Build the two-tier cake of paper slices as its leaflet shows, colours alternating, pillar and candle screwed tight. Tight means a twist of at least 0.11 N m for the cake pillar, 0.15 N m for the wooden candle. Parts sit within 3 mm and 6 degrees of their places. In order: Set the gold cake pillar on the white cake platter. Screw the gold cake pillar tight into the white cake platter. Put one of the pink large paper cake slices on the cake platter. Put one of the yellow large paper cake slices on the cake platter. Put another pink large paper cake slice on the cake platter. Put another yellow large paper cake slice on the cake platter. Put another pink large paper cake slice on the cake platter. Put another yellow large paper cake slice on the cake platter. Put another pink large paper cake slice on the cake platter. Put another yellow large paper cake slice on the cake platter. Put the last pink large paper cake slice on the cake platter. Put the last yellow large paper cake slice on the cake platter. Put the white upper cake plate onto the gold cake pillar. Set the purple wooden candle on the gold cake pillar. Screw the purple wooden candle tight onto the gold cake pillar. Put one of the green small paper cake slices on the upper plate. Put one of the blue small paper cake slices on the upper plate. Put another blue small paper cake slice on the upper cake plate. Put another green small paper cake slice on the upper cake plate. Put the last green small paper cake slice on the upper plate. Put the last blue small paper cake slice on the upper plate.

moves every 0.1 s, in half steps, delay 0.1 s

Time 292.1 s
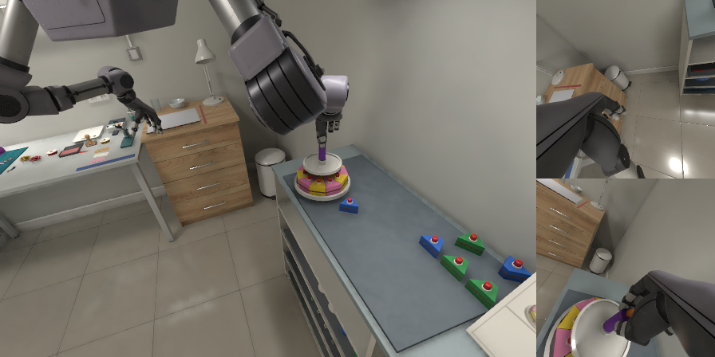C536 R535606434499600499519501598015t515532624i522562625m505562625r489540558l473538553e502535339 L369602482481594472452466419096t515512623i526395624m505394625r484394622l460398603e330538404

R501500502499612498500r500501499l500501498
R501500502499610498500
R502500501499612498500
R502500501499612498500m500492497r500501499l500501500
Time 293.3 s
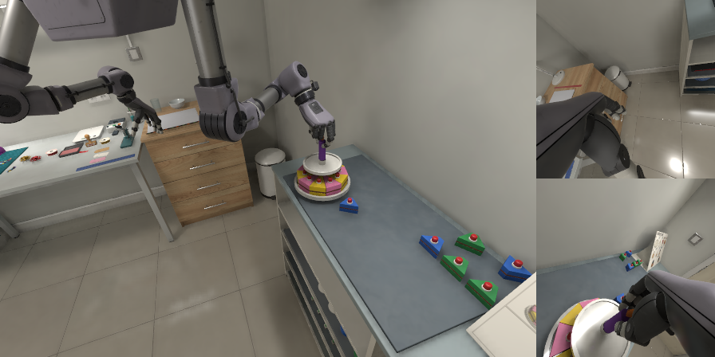C536 R535606435501600501556500417015t515532624i522562625m505562625r488543556l472540551e470561391 L369601482481594472452466419096t515512623i526395624m505394625r484394622l460398603e330538404

hold
hold
Rt503515495i499493497m500493497
R501500498498498499500t501506498i500497499m500497499
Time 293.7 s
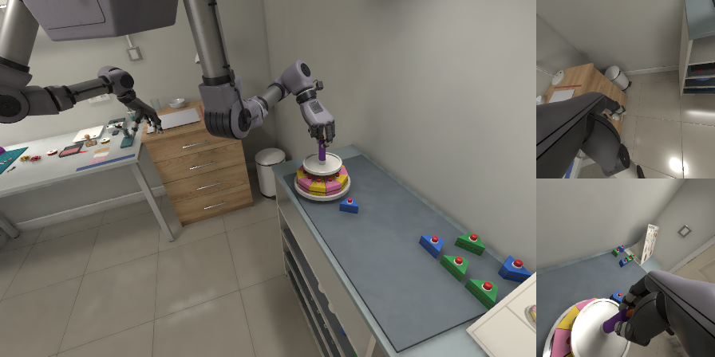C536 R535606435500600500551500414015t515532624i522562625m505562625r488543556l472540551e472561393 L369601482481594472452466419096t515512623i526395624m505394625r484394622l460398603e330538404

R501502498498494499500t499500500i500501500m500501500
R501500498500488500500t499500500
R500500500500468500500t499500500i500501500
R500502500500444500500t500500499i500501500m500501500
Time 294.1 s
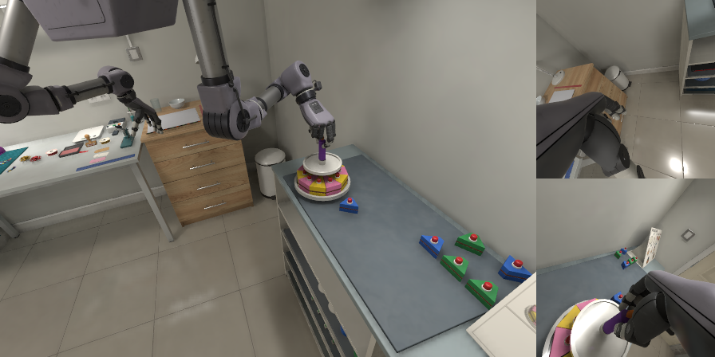C536 R536606435500600500557500418019t514529625i522563625m505563625r488543556l472540551e471561392 L369602482481594472452466419096t515512623i526395624m505394625r484394622l460398603e330538404

R498502499500420500500t500499500i500503500m500503500
R498500499500404500500t501496500i501506500m500506500r500499502l500499502
R498500499500396500500t501495500m500505500r500499505l500499504
R499500498500394500500t501497500i500503500r500498507l500499504
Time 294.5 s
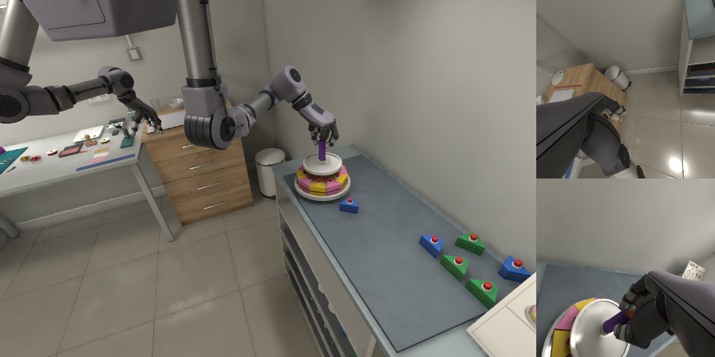C536 R535606435500600499594500467025t515527625i522567625m505567625r488542557l472540552e463560380 L369602482481594472452466419096t515512623i526395624m505394625r484394622l460398603e330538404

R499498498502394501500r500498506l500499505
R498498499502394501500t500501500r500499505
R498498499502392501500l500499503
R498498499504394501500m500499500r500500502l500499502
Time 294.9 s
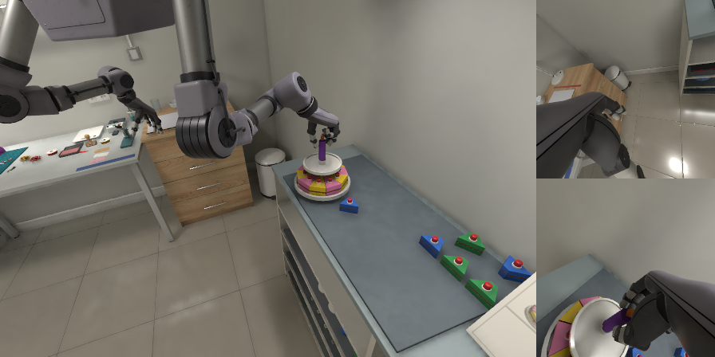C536 R535606435500600498589501545029t515525624i522569625m505569625r489540564l473539558e468554358 L369602482481594472452466419096t515512623i526395624m505394625r484394622l460398603e330538404

R500498500504398501500
R500498500502396501500r500500501
R502498499501394502500
R502498499501396502500
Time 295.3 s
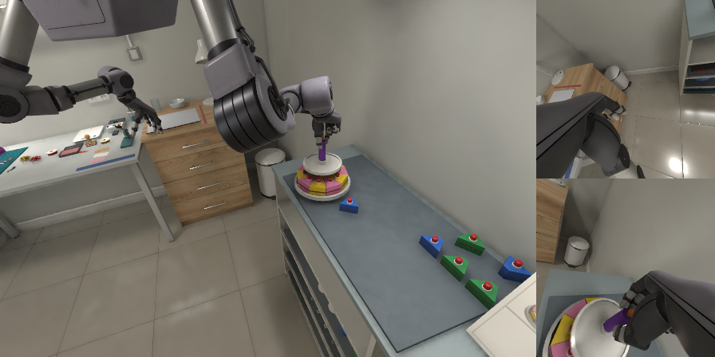C536 R535606434501600499531501595028t515525624i522569625m505568625r489540566l473538559e491540341 L369602482481594472452466419096t515512623i526395624m505394625r484394622l460398603e330538404

R502498499501394502500
R502500501499394502500
R504498501499394502500
R499496502501396504500
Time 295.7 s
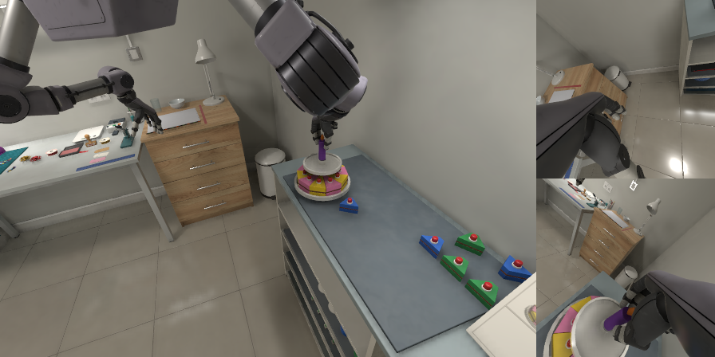C536 R535607434502600499454502589028t515525624i522569625m505568625r489540566l473538559e517529343 L369602482481594472452466419096t515512623i526395624m505394625r484394622l460398603e330538404

R499496502501394504500
R501498504499396504500
R499498504498404501500
R499498502498418501500
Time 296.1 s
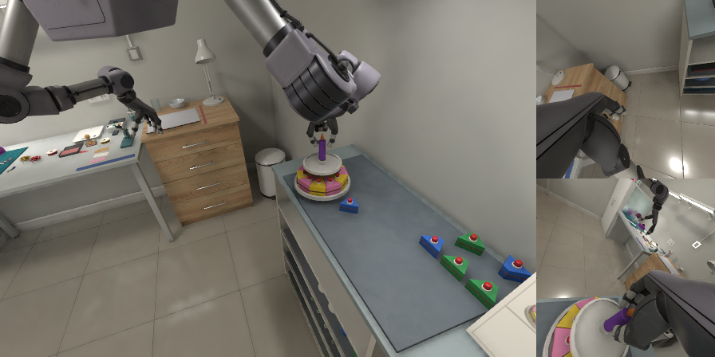C536 R535606434501600501405500531028t515525624i522569625m505568625r489540566l473538559e519539360 L369602482481594472452466419096t515512623i526395624m505394625r484394622l460398603e330538404

R501498498498442501500
R502498501498466501500
R500500500498482499500
hold
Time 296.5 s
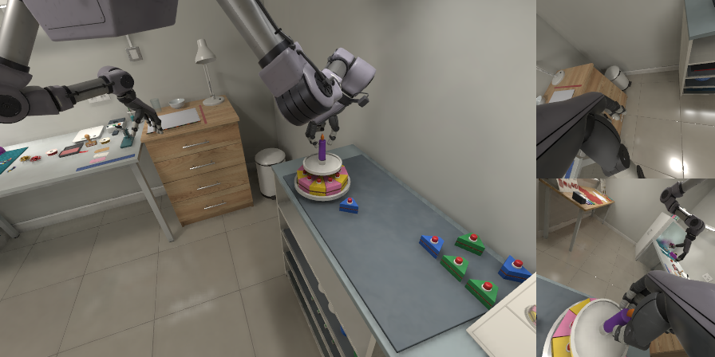C536 R536606434500600500400500493028t515525624i522569625m505568625r489540566l473538559e515546374 L369602482481594472452466419096t515512623i526395624m505394625r484394622l460398603e330538404

R500500500
hold
Rt500502500i500499500m500498500
R500500500500502500500t500505500i500496500m500495500
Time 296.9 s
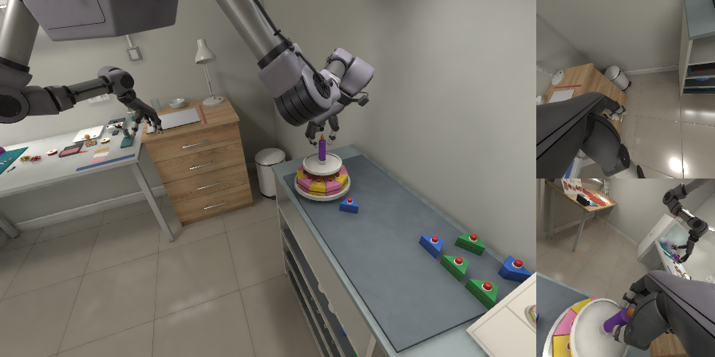C536 R535606434500600500400500492028t515525624i522569625m505568625r489540566l473538559e514547375 L369602482481594472452466419096t515512623i526395624m505394625r484394622l460398603e330538404

Ri500496500m500495500
R500498500500504500500t500505500i500495500m500495500
Rt500504500i500495500m500494500
R500500500500506500500t500499500i500495500m500499500
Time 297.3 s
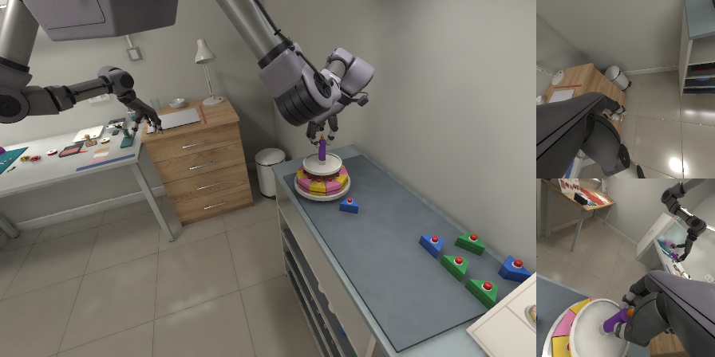C536 R535606434500600500400500494018t515530625i522564625m505563626r489540566l473538559e515547375 L369602482481594472452466419096t515512623i526395624m505394625r484394622l460398603e330538404

R500500500500512500500t500502499i500499500m500498499
R500500500500532500500t501509498i500498499m500496498r500500499l500500499
R500500500500556500500t501516496i500495498m500493497r500500497l500500497
R501500498500582500500
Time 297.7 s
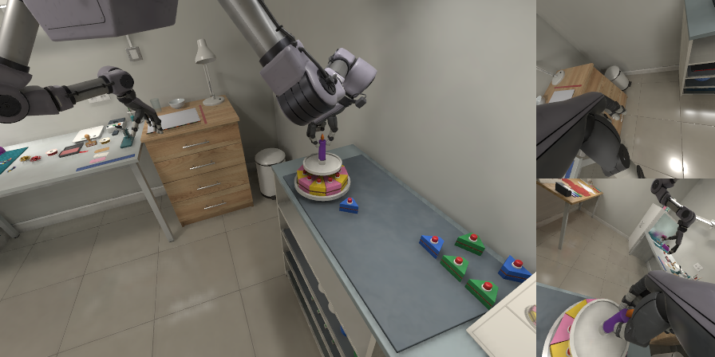C536 R535606434500600500401500513017t515531624i522563625m505562626r489540566l473538559e516545371 L369601482481594472452466419096t515512623i526395624m505394625r484394622l460398603e330538404

R499502498502600501500t502515496i499493498m500492497r500500497
R499502498502610501500t502516495i499492497r500500497l500500498
R499502498502610501500i499491497m500491496l500500498
R498502499501610498500r500500497l500500498
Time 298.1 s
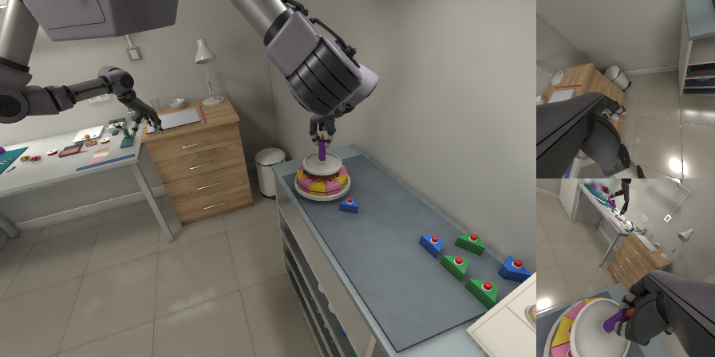C536 R535606434500600499436501577015t514532624i522563625m505562626r489540561l473538556e521532352 L369602482481594472452466419096t515512623i526395624m505394625r484394622l460398603e330538404

R496502501502606499500r500501497l500501498
R496500501502604499500
R498500501502602499500t503516495r500501497l500501498
R498500501502604499500
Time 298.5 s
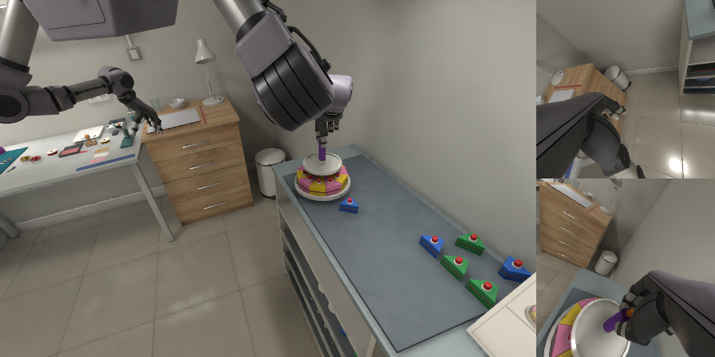C536 R535606434499600499510501600015t514532624i522563625m505562625r488541558l473539553e508532339 L369602482481594472452466419096t515512623i526395624m505394625r484394622l460398603e330538404

R499500502501610498500
R499502502499610498500r500501499l500501499
R499502502499612498500
R501500502499610498500
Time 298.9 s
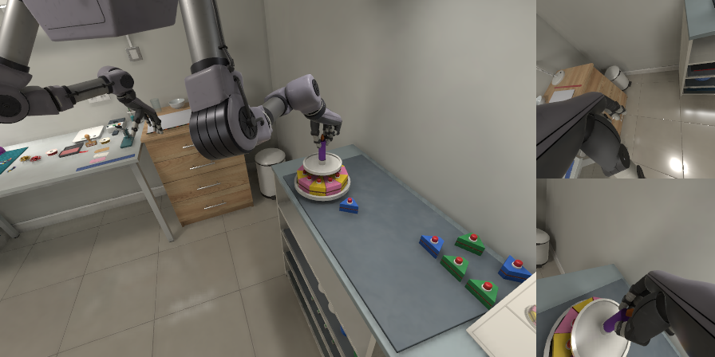C536 R535606435499600500579501561015t515532624i522563625m505561625r488542556l472539552e479547347 L369601482481594472452466419096t515512623i526395624m505394625r484394622l460398603e330538404

R501500502499612498500
R501500502499610498500
R501500502496610499500
R501500502496610499500
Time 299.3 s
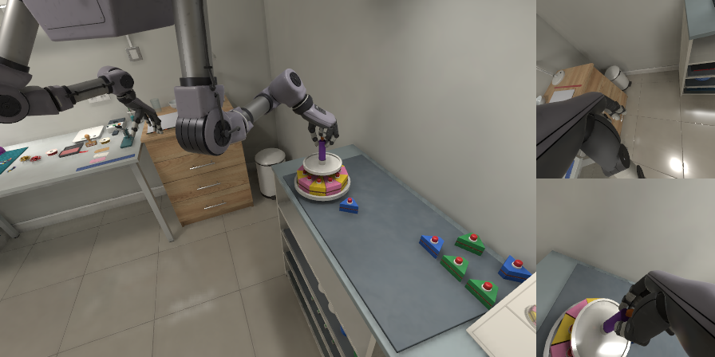C536 R535606435499600501598501482015t515532624i522562625m505561625r488542556l472540551e463557369 L369602482481594472452466419096t515512623i526395624m505394625r484394622l460398603e330538404

R501500502498608499500
R502500501498594499500
R502500501496572499500
R502500501498542501500
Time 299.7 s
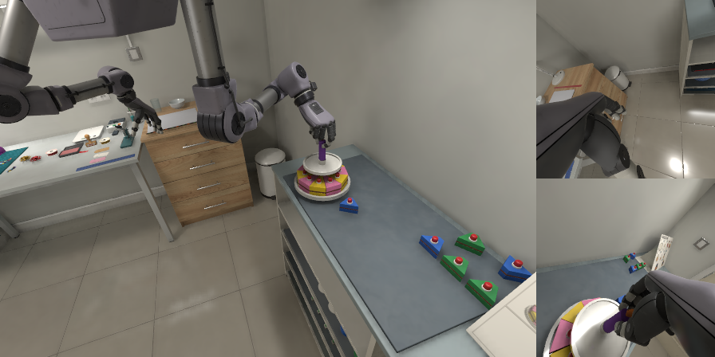C536 R535606435500600501561501421015t515531624i522562625m505561625r488542556l472540551e468561389 L369602482481594472452466419096t515512623i526395624m505394625r484394622l460398603e330538404

R502500501498516501500t503517494m500493497r500501500l500501499
hold
hold
R502500501500498500500t503515496i499493498m500494498
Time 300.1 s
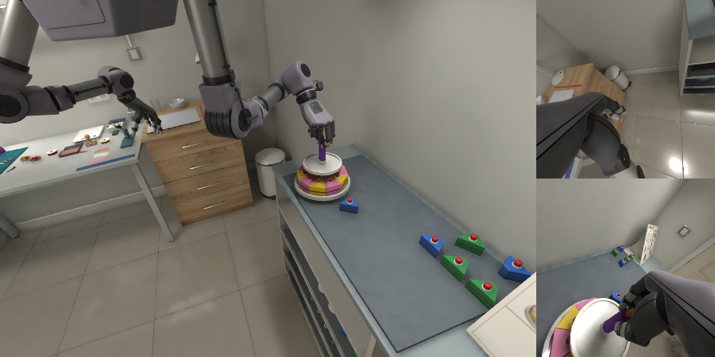C536 R535606435500600500551500414015t515531624i522562625m505561625r488543556l472541551e472561393 L369602482481594472452466419096t515512623i526395624m505394625r484394622l460398603e330538404

R502500501500496500500t501506498i500497499m500497499
R502500501500494500500t500499500i500501500m500501500
R502500501500490500500
R500500500500468500500i500501500m500501500
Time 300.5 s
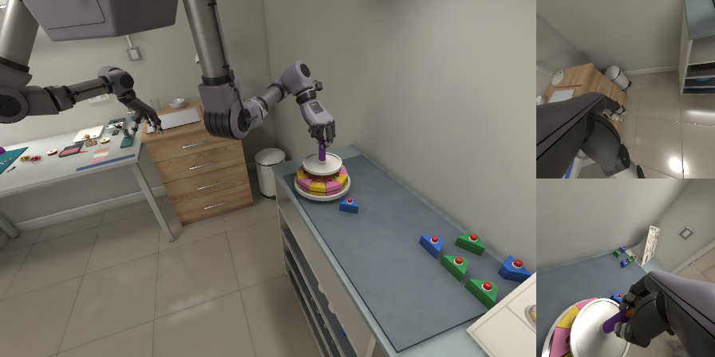C536 R536606435500600500554500416018t515530624i522563625m505562625r488543556l472541550e471561393 L369602482481594472452466419096t515512623i526395624m505394625r484394622l460398603e330538404

R500500500500444500500t501500500i500501500m500501500
R498502499500420500500t500498500i500503500m500502500
R498500499500404500500t500495500i500505500m500506500r500499502l500499502
R497500497500396500500i500504500r500498506l500499504
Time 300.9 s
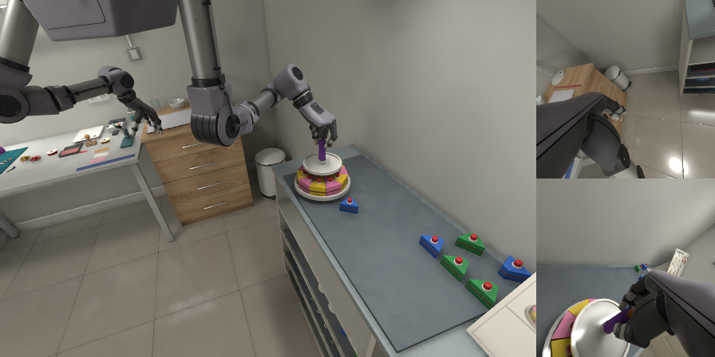C536 R535606435499600499586500449021t515528624i522565625m505564625r488543556l472541550e466560385 L369602482481594472452466419096t515512623i526395624m505394625r484394622l460398603e330538404

R499500498502394499500t500498500m500503500r500497507l500499505
R498500499502394499500r500498507l500499505
R498498499502394501500l500499504
R499498498502394501500r500500503l500499503
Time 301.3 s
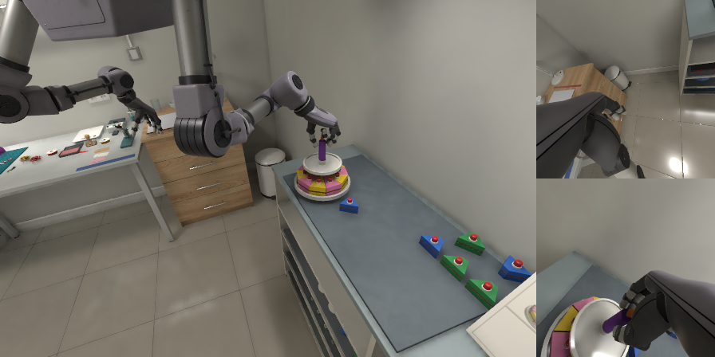C536 R535606435500600499597500526028t515525624i522568625m505568625r489540564l473539556e464556364 L369602482481594472452466419096t515512623i526395624m505394625r484394622l460398603e330538404

R501498498502394501500l500499502
R500500500501396502500
R502500501501396502500l500499501
R502498499501396502500
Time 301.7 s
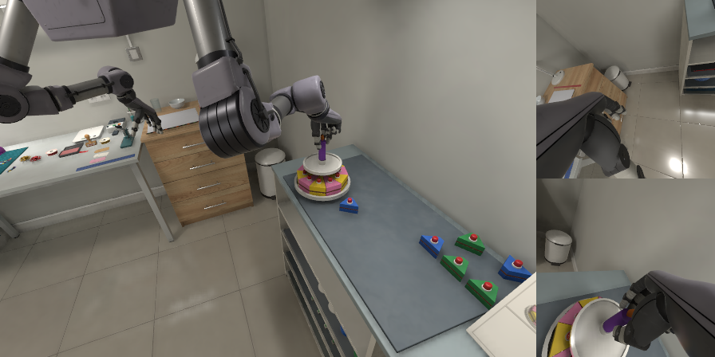C536 R535606435501600499549501587028t515525624i522568625m505568625r489540566l473538559e484545344 L369602482481594472452466419096t515512623i526395624m505394625r484394622l460398603e330538404

R501498496501396502500
R502498499501396504500
R502498501499396504500
R502498501499396502500
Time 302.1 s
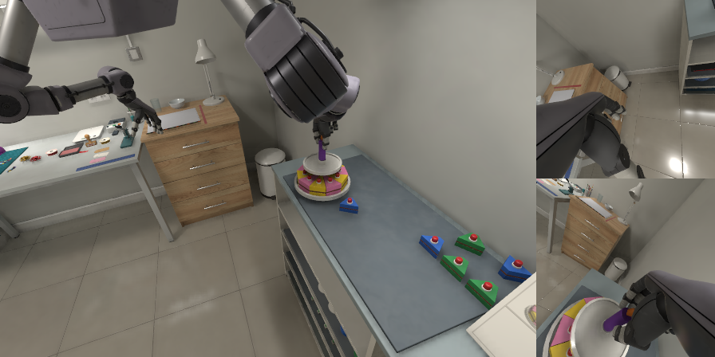C536 R535607434501600499472501596028t515525624i522568625m505568625r489540566l473537559e513530341 L369602482481594472452466419096t515512623i526395624m505394625r484394622l460398603e330538404

R500498500501396504500
R500496500499396504500
R499496502499394504500
R499498502499406504500
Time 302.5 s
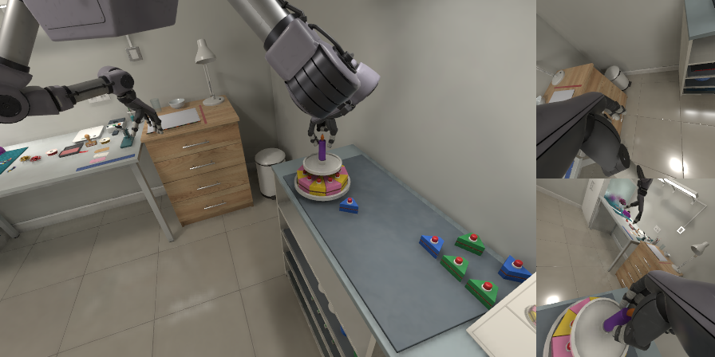C536 R535606434501600500412501548028t515525624i522568625m505568625r489540566l473537559e520535355 L369602482481594472452466419096t515512623i526395624m505394625r484394622l460398603e330538404

R500500500498420501500
R500500500498440499500
R500498500498464501500
R501498498496482501500
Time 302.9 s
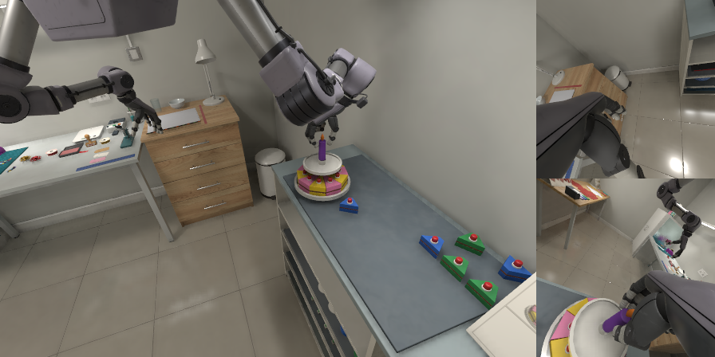C536 R535606434500600501400500497028t515525624i522568625m505568625r489540566l473537559e516546372 L369601482481594472452466419096t515512623i526395624m505394625r484394622l460398603e330538404

hold
hold
hold
R500500500500502500500t500502500i500499500m500498500
Rt500505500i500496500m500495500
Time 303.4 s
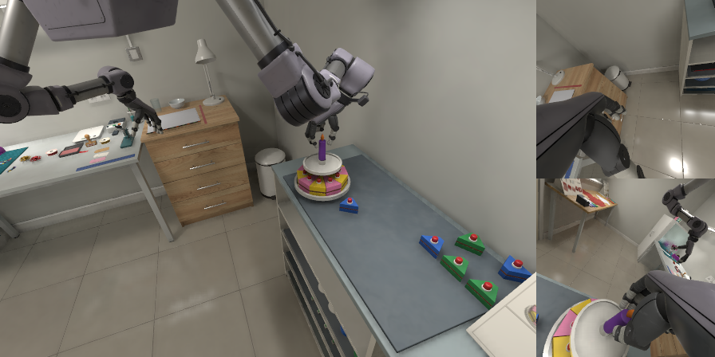C536 R535606434500600500400500492028t515525624i522568625m505568625r489540566l473537559e515547375 L369602482481594472452466419096t515512623i526395624m505394625r484394622l460398603e330538404

R500500500500502500500t500505500m500495500
R502500501500504500500t500505500i500496500m500494500
R500500500500506500500t500505500i500496500m500494500
R500500500500512500500t500499500m500499500
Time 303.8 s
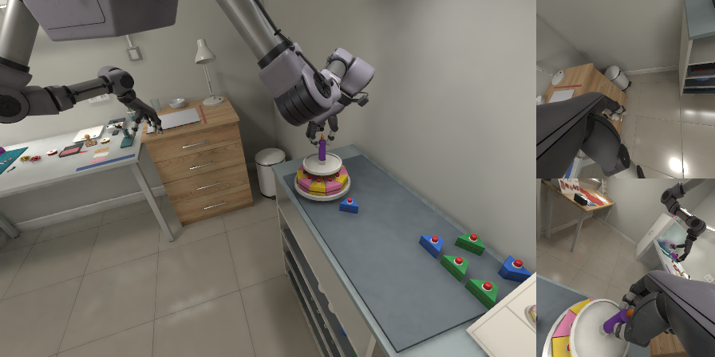C536 R535606434500600500400500494019t515530625i522564625m505563626r489540566l473537559e515547375 L369602482481594472452466419096t515512623i526395624m505394625r484394622l460398603e330538404

R500500500500532500500i500496500m500500499
R500502500500556500500t500506498i500499499m500496498
R500500500501582498500t501514496i500497498m500492497r500500498l500500498
R500500500502600499500t502519494i499493497m500490496r500500497
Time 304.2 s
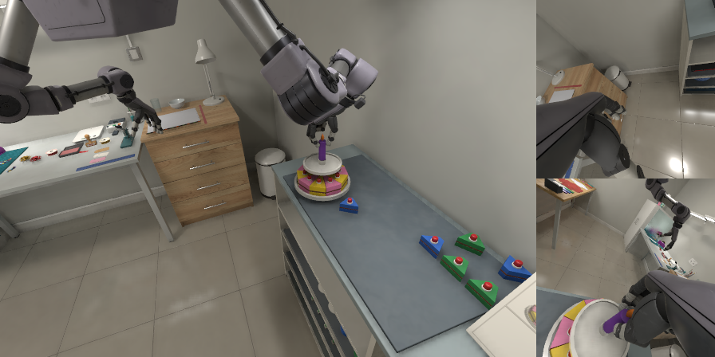C536 R535606434500600499402500519018t515529625i522562625m505563626r489540566l473537559e517543368 L369602482481594472452466419096t515512623i526395624m505394625r484394622l460398603e330538404

R498500499502608501500t502518495i499491498m500490496l500500497
R498500499502612501500r500500497
R500500500502610499500m500490496r500500497l500500498
R500500500502604499500l500500498
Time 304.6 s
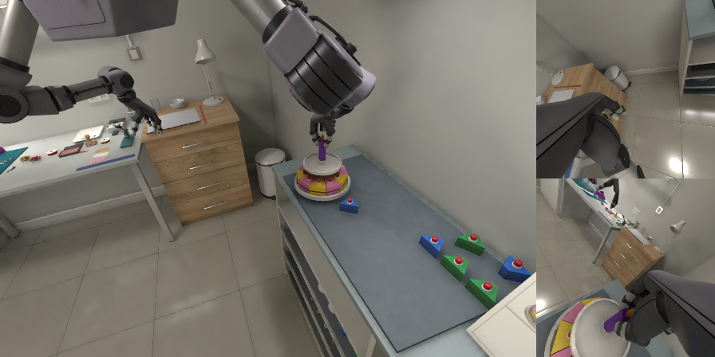C536 R535606434500600498445501583015t515532624i522562625m505562625r489540563l473537556e520530347 L369602482481594472452466419096t515512623i526395624m505394625r484394622l460398603e330538404

R498500501502604499500r500500497l500500498
R499500502502604499500
R499500502503608497500r500501497l500501498
R501500502501608496500
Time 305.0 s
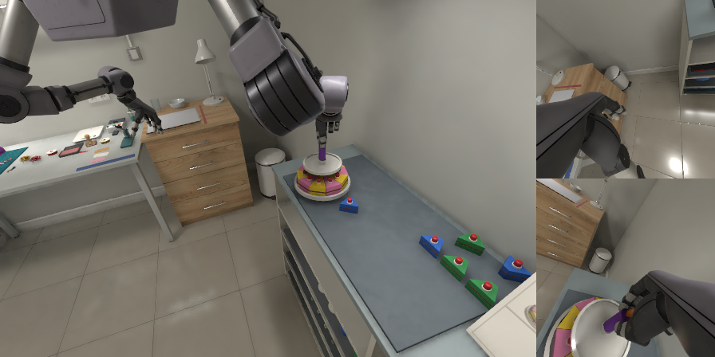C536 R535606435499600499520501598015t514532624i522562625m505562625r489540559l473537554e501535339 L369602482481594472452466419096t515512623i526395624m505394625r484394622l460398603e330538404

R501500502499608498500
R501500502499614498500r500501498l500501498
R502500501499614498500
R502500501499612498500
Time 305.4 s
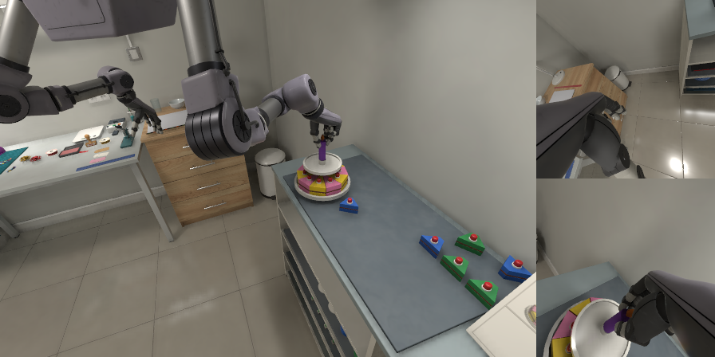C536 R535606435499600500585501553015t515531624i522562625m505561625r488541557l473539552e473551352 L369601482481594472452466419096t515512623i526395624m505394625r484394622l460398603e330538404

R502500501499610498500
R502500501498610499500t503518494i499493497r500501500l500501500
R502500501496610499500
R502500501496612499500
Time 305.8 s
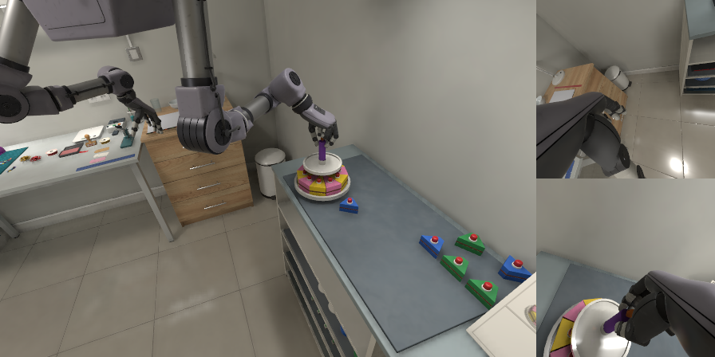C536 R535606435499600501596501473015t515531625i522561625m505561625r488542556l472539551e463559375 L369601482481594472452466419096t515512623i526395624m505394625r484394622l460398603e330538404

R500500500498592499500
R500498500498570501500
R500498500498542501500
R502498501498516499500
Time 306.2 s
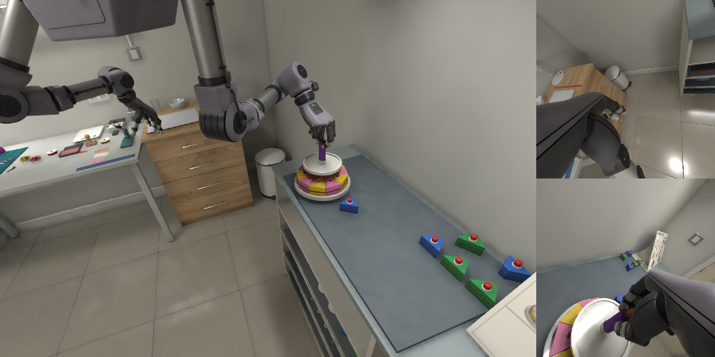C536 R535606435500600501557501418015t515531624i522562625m505561625r488543556l472540551e470561391 L369602482481594472452466419096t515512623i526395624m505394625r484394622l460398603e330538404

hold
hold
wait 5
Rt501511497i500496499m500494498
R502498501500498500500t500502500i500499500m500499500
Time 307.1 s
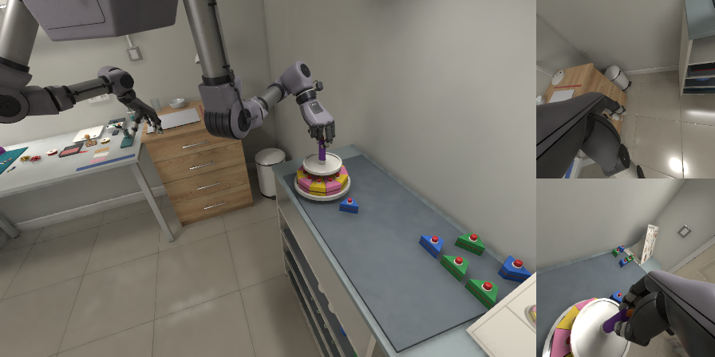C536 R535606435500600500551500414015t515531624i522562625m505561625r488543556l472540551e472561393 L369601482481594472452466419096t515512623i526395624m505394625r484394622l460398603e330538404

R502498501500494500500t500499500i500501500m500501500
R500498500500488500500
R500500500500468500500t500500499i500501500
R498500499500444500500t500500499i500501500m500501500
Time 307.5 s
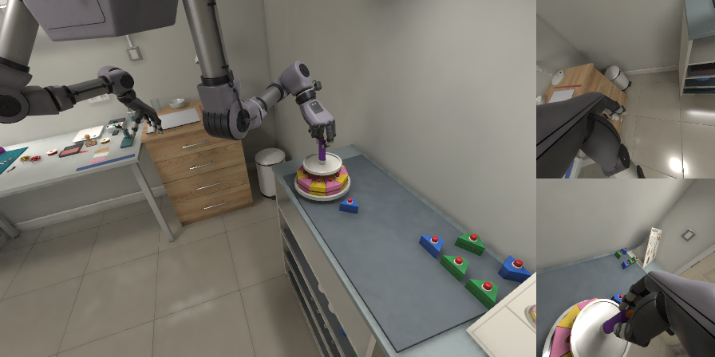C536 R536606435500600500558500418019t515529625i522563625m505563626r488543556l472540551e471561392 L369602482481594472452466419096t515512623i526395624m505394625r484394622l460398603e330538404

R498502499500420500500t500496500i500504500m500504500
R498502499500404500500t500495500i500505500m500507499r500498504l500499503
R499500498500396500500t500496500m500505499r500497506l501498505
R499500498502394501500t500499500r500498508l501498506
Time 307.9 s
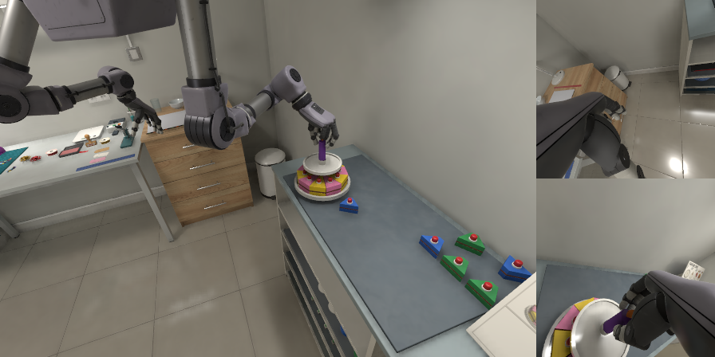C536 R535606435500600499594500467027t515525624i522567625m505568625r488542558l472539553e463560380 L369602482481594472452466419096t515512623i526395624m505394625r484394622l460398603e330538404

R500500500502394501500m500499500
R500498500502396501500m500499500r500500504l500500503
R499498498502394501500l500500502
R499500498502394501500
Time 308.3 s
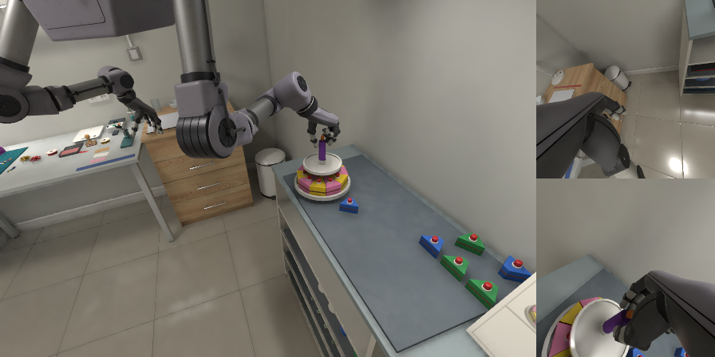C536 R535606435500600499589501545028t515525624i522568625m505568625r489540565l473538558e468554358 L369601482481594472452466419096t515512623i526395624m505394625r484394622l460398603e330538404

R501500498504396501500r500500501
R500500500503396503500
R501500498501396502500
R501498498501396502500
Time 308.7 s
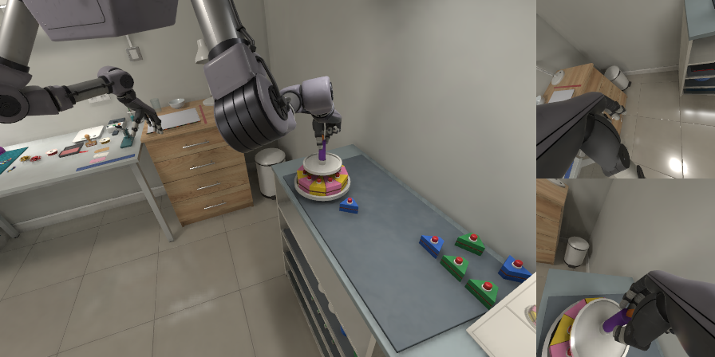C536 R535606435501600499531501595028t515525624i522568625m505568625r489540566l473538559e492540341 L369602482481594472452466419096t515512623i526395624m505394625r484394622l460398603e330538404

R502498499499394502500
R502498499499396502500
R502496501499394504500
R500496500499394504500
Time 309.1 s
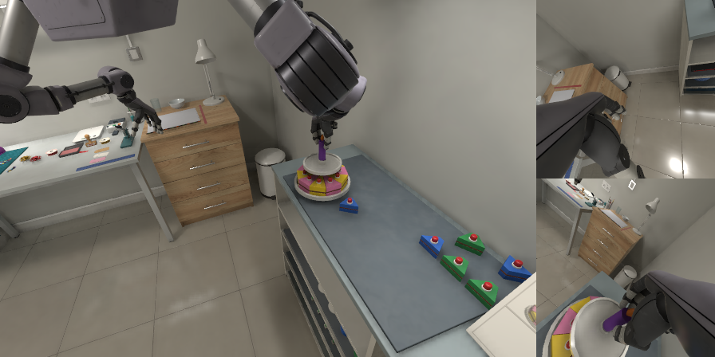C536 R535607434502600499454502589028t515525624i522568625m505568625r489540566l473538559e517529343 L369602482481594472452466419096t515512623i526395624m505394625r484394622l460398603e330538404

R499498502499396504500
R500498500499398504500
R501498502499406504500
R502498501498420501500
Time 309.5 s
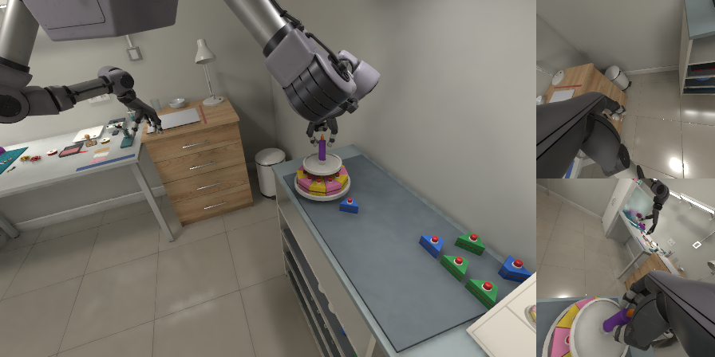C536 R535606434501600501405501531028t515525624i522568625m505568625r489540566l473538559e519538360 L369601482481594472452466419096t515512623i526395624m505394625r484394622l460398603e330538404

R499498502498442501500
R500500500496464501500
R500500500496482501500
hold
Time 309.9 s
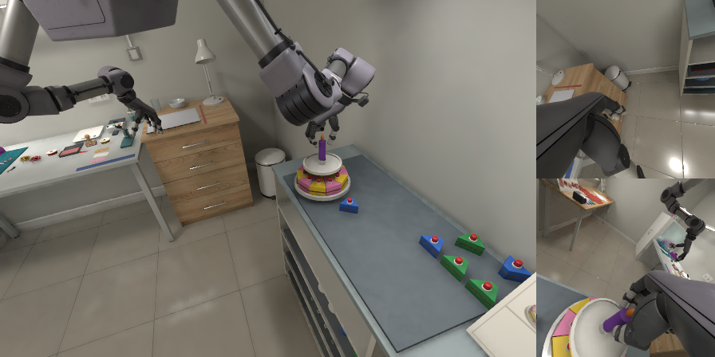C536 R536606434500600500400500493028t515525624i522568625m505568625r489540566l473538559e515547374 L369602482481594472452466419096t515512623i526395624m505394625r484394622l460398603e330538404

hold
hold
R500500500
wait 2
R500502500
hold
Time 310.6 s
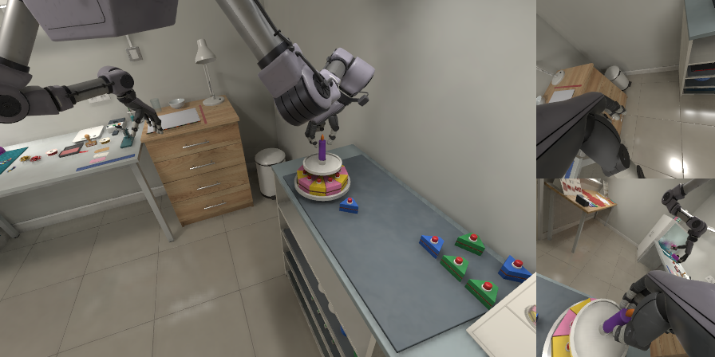C536 R535606434500600500400500492028t515525624i522568625m505568625r489540566l473538559e515547376 L369602482481594472452466419096t515512623i526395624m505394625r484394622l460398603e330538404

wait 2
Rt500504500i500498500m500497500
R501500498500502500500t500505500i500496500m500496500
R501500498500504500500t500505500m500496500
R500500500500504500500t500504500i500496500m500495500
